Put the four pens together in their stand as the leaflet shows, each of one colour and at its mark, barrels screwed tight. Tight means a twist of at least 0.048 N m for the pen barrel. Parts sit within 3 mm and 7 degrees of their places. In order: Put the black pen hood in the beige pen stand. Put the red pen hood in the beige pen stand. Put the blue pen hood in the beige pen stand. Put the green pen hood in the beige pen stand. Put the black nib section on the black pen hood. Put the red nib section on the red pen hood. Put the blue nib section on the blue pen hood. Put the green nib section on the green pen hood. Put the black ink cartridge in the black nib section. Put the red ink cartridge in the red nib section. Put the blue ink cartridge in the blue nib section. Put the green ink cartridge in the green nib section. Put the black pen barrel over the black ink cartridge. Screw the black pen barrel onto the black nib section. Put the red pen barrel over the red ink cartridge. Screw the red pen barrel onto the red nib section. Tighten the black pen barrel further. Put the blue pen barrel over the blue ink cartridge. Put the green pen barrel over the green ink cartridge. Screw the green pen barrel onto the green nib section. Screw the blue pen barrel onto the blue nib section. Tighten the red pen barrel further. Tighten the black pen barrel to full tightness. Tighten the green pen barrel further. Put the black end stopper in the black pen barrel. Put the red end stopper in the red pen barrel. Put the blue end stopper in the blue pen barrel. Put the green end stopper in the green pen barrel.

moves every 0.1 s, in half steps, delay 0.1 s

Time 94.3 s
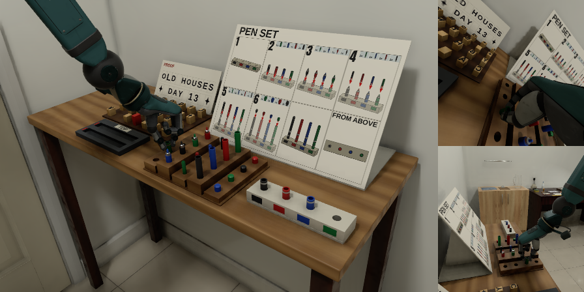C529 R465599442500600500584500555001t515535624i516557625m507544566e404472398

R500472500m500501497
R500462500
R504452498
R508442494500502500500
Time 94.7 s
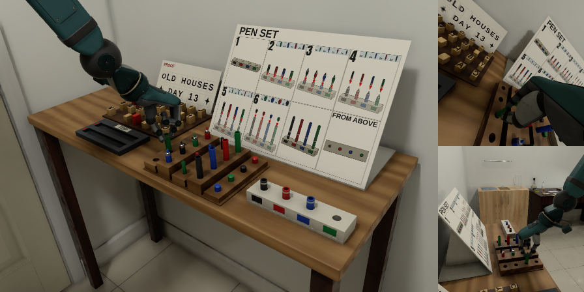C529 R465594442500600500584500555002t515535624i516557625m507545563e400469396

R519434484500506500500
R532434474500508500500
R551452458498514501500
R569474442498518501500
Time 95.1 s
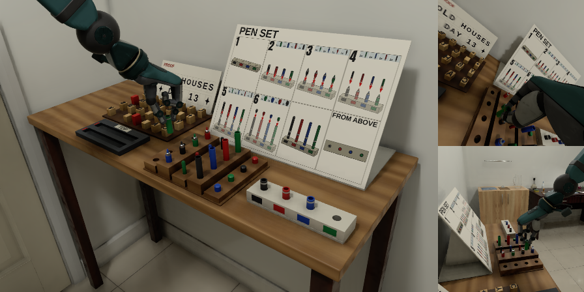C529 R468581439500600500586500552002t515535624i516557625m507545563e394464390

R579492433500520500500
R580496428500520500500
R582498427500520500500
R584500426499518498500
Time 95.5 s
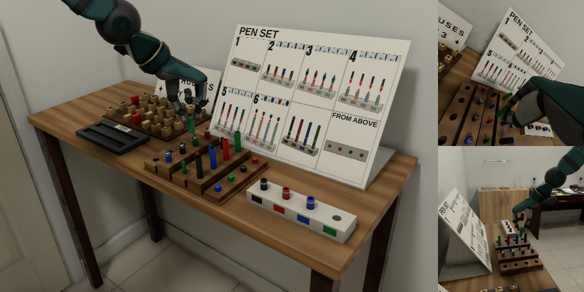C529 R483577427500600500592500539002t515535624i516557625m507545563e398465387

R582502427499518498500
R580500428499518498500
R579498428500516500500
R577498429500516500500
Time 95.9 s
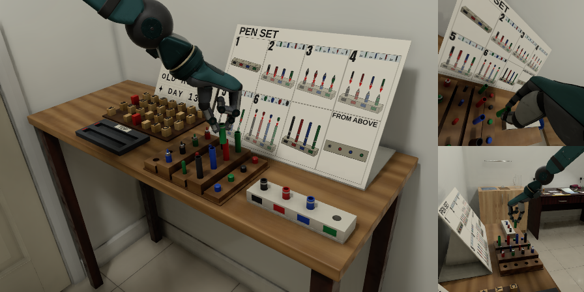C529 R500577413500600500596500527002t515535624i516557625m507545563e407469383

R578500431499516498500
R579502433499514498500
R579504435499514498500
R579504435499514498500
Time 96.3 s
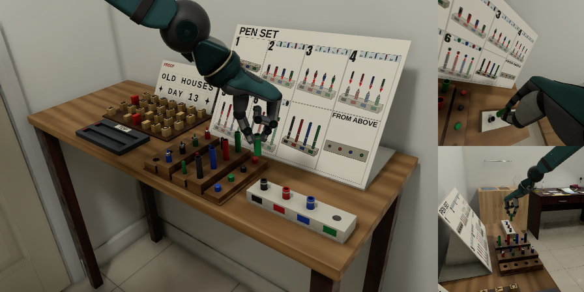C529 R516577400499600500599501516002t515535624i516557625m507545563e416476380

R579500433499512498500
R579498433499512498500
R573502435499512498500
R567512436500512500500
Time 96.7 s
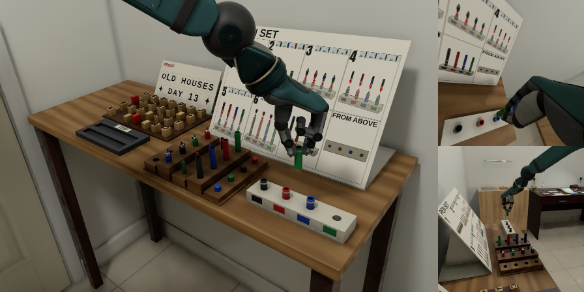C529 R535577385499600500600501506002t515535624i516557625m507545563e428487374

R553528450499508498500
R538544464499506498500
R521550479
R509546487
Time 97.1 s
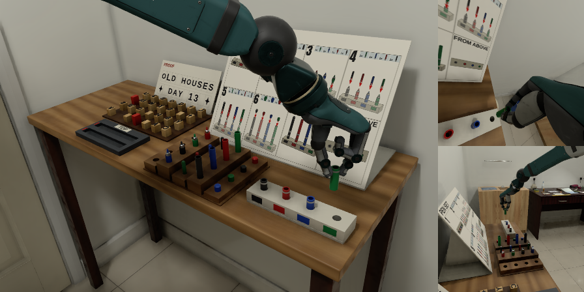C529 R544583376499600500600501501002t515535624i516557625m507545563e434496372

R502536495
R500528500
R501520502
R501514502
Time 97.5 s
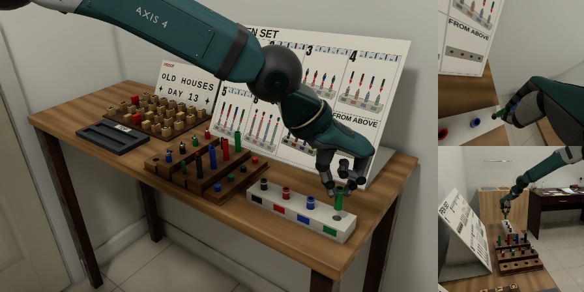C529 R546591375500600500600500501002t515535624i516557625m507545563e437501371

R500510500
R500508500
R500506500
hold
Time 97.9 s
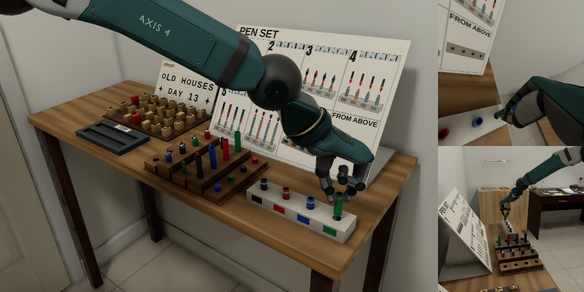C529 R546593375500600500600500501002t515535624i516557625m507545563e438502371

Rt503513495
hold
hold
hold
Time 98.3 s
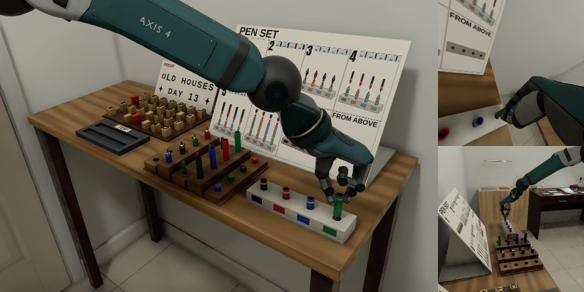C529 R546594375500600500600500501001t516535624i516557625m507545563e438502371

hold
R498502501
R498504501
R500506500
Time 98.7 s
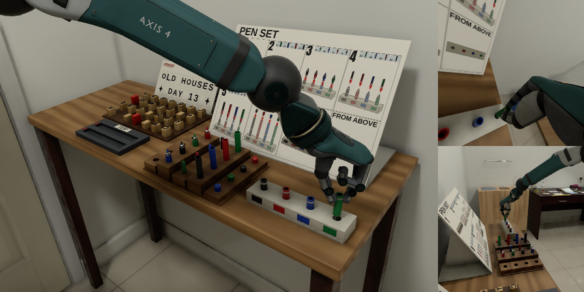C529 R546594375500600500600500501001t516535624i516557625m507545563e438502371

R500506500
R500506500
R500506500
R500506500
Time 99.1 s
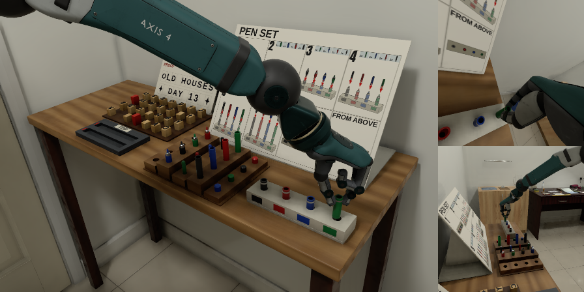C529 R546595375500600500600500501001t516535624i516557625m507545563e438502371

R500508500
R500510500
R500500500
Rt501511497
